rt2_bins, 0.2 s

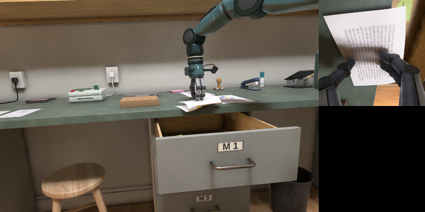R 527 323 222, -10 -1 -99, -99 -14 10, 38, tips 0 -34 122, 10 18 123, -10 20 123. Camera -228 532 336, 98 -8 -18, -9 -99 -5

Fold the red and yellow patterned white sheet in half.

0 129 129 120 128 124 134 162 128 128 128 128 128 128 128 128 128
